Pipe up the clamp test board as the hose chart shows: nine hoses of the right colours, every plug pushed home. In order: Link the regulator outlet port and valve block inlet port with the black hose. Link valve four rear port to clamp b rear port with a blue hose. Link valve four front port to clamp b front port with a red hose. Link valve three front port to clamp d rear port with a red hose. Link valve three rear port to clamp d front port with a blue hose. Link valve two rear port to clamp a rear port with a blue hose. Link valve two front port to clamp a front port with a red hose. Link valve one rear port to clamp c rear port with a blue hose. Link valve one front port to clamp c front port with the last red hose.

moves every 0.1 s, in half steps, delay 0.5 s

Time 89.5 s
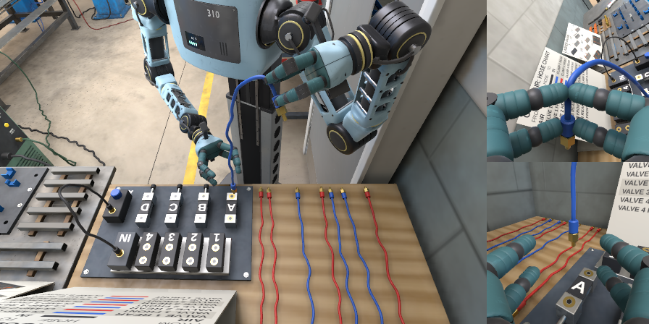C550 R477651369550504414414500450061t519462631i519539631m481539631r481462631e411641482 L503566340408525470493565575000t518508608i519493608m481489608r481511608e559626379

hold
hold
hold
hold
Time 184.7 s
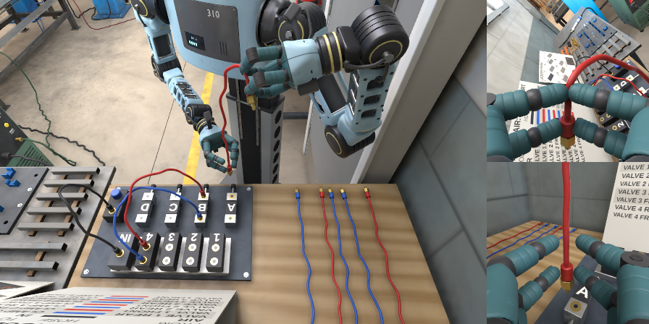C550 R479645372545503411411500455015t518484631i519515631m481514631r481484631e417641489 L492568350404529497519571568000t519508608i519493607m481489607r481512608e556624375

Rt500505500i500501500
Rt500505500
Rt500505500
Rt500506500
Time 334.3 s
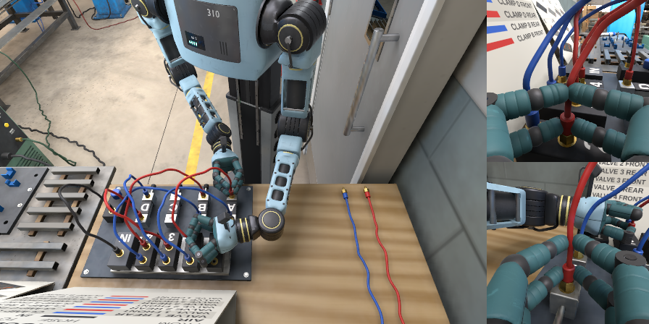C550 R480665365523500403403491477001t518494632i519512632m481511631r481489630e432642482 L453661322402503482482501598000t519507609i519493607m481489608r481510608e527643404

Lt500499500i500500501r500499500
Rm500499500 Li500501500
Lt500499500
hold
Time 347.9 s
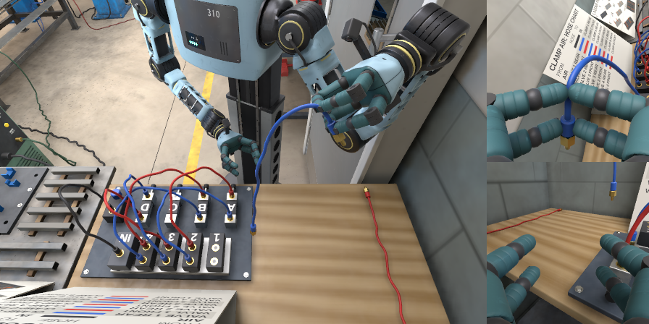C550 R491663386552503414414500448061t519462631i519539631m481538631r481462631e415640489 L520569326418528449477565572000t519508608i519492608m481489607r481512608e560625379

L467514540487536508500
L470512535489532509500
L472512532491530509500
L472512532491530509500e489510512
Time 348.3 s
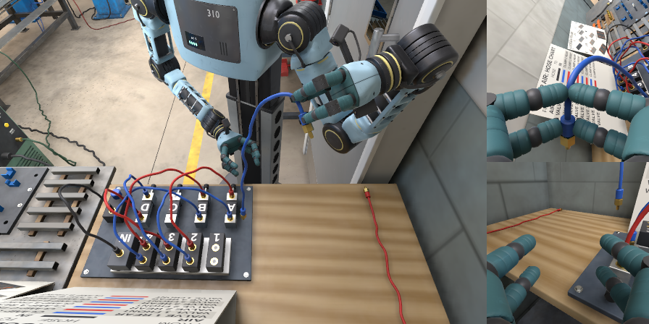C550 R491663386552503414414500448061t519462631i519539631m481538631r481462631e415640489 L512571335406520473496574567000t519508608i519493608m481489607r481512608e557628382

L474512530491528509500e502506518
L482508522e507504517
L491504513498510503500e506502509
hold
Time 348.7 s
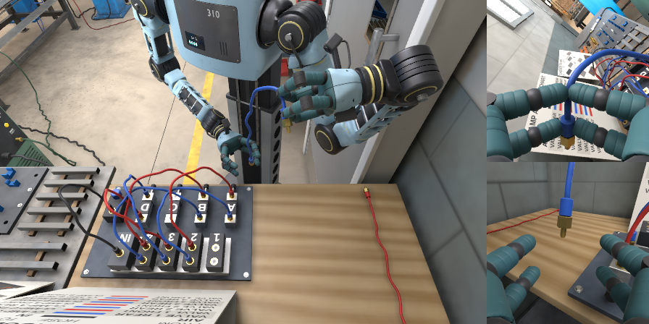C550 R491663386552503414414500448061t519462631i519539631m481538631r481462631e415640489 L506573342401513492505579561000t519508608i519493608m481489608r481512608e552632384

hold
hold
hold
hold
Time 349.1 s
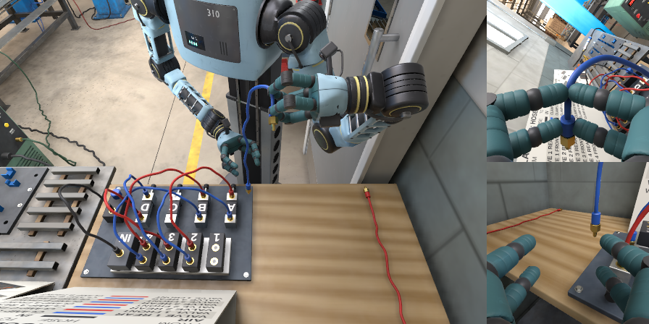C550 R491663386552503414414500448061t519462631i519539631m481538631r481462631e415640489 L502575346401509505510582557000t519508608i519493608m481489608r481512608e551633386

L498498506
hold
hold
hold
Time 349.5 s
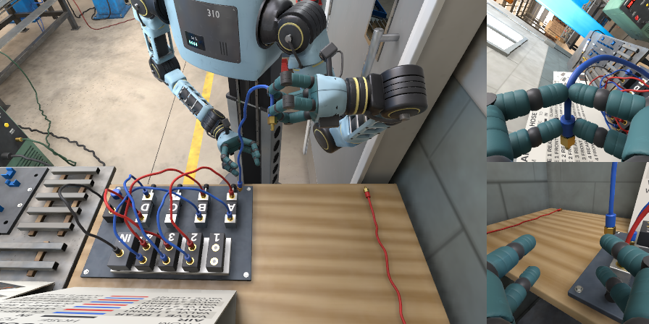C550 R491663386552503414414500448061t519462631i519539631m481538631r481462631e415640489 L502576346401509506511582557000t519508608i519493608m481489608r481512608e552633387

hold
hold
hold
hold
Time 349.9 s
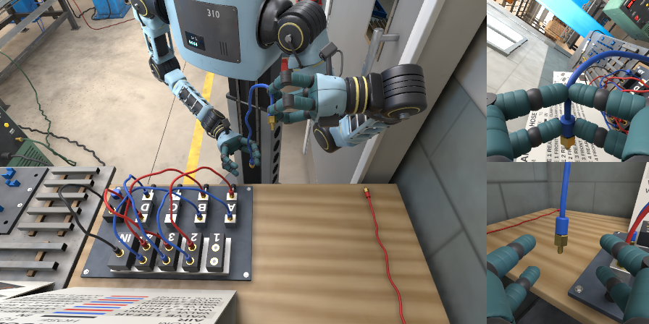C550 R491663386552503414414500448061t519462631i519539631m481538631r481462631e415640489 L502575347401509506511582557000t519508608i519493607m481489608r481512608e552633387

hold
hold
hold
hold
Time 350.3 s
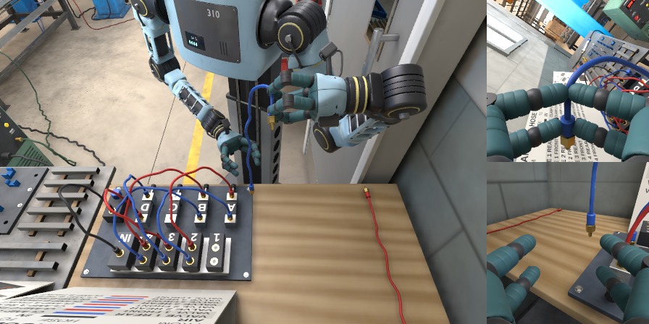C550 R491663386552503414414500448061t519462631i519539631m481538631r481462631e415640489 L502575347401509506511582557000t519508608i519493607m481489608r481512608e552633387

hold
hold
hold
hold
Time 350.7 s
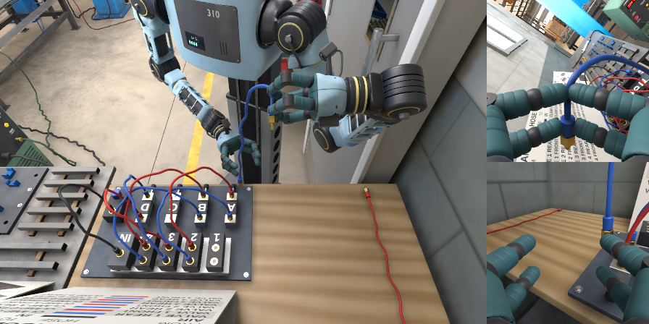C550 R491663386552503414414500448061t519462631i519539631m481538631r481462631e415640489 L502575347401509506511582557000t519508608i519493607m481489608r481512608e552633387

hold
hold
hold
hold
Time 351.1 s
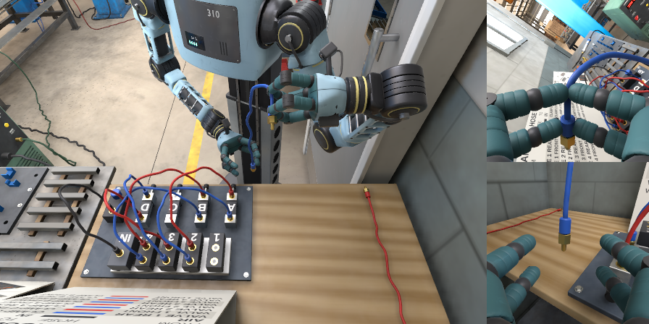C550 R491663386552503414414500448061t519462631i519539631m481538631r481462631e415640489 L502575347401509506511582557000t519508608i519493607m481489608r481512608e552633387

hold
hold
hold
hold
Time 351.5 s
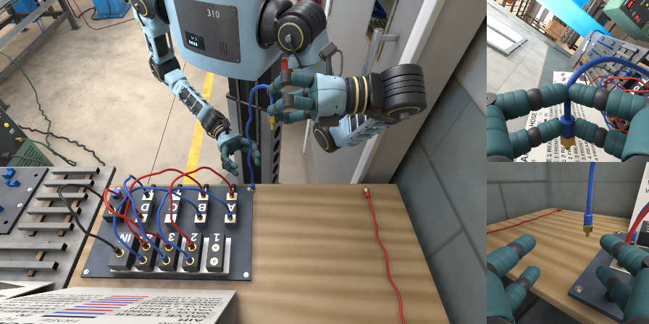C550 R491663386552503414414500448061t519462631i519539631m481538631r481462631e415640489 L502575347401509506511582557000t519508608i519493607m481489608r481512608e552633387

hold
hold
hold
hold
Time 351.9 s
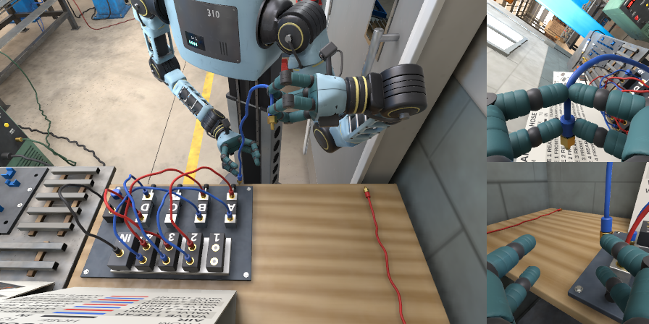C550 R491663386552503414414500448061t519462631i519539631m481538631r481462631e415640489 L502575347401509506511582557000t519508608i519493607m481489608r481512608e552633387

hold
hold
hold
hold
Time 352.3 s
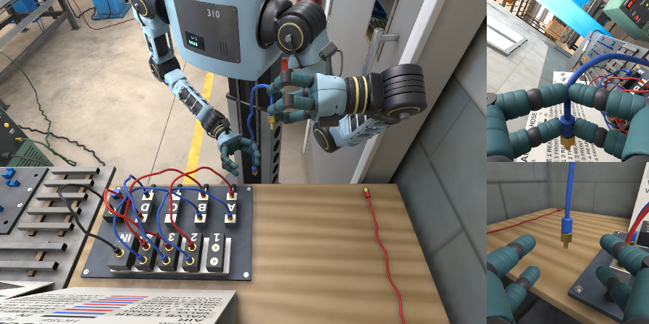C550 R491663386552503414414500448061t519462631i519539631m481538631r481462631e415640489 L502575347401509506511582557000t519508608i519493607m481488608r481512608e552633387

hold
hold
hold
hold
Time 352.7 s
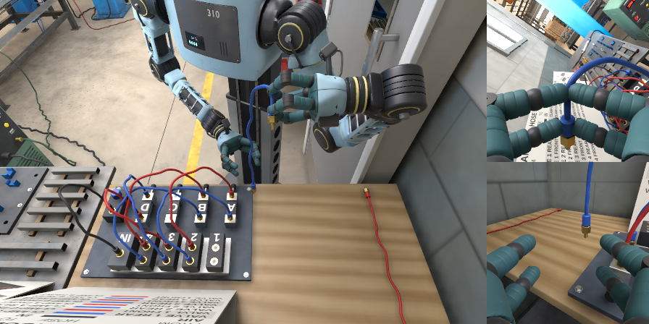C550 R491663386552503414414500448061t519462631i519539631m481538631r481462631e415640489 L502575347401509506511582557000t519508608i519493607m481488608r481512608e552633387

hold
hold
Lt500493495
hold
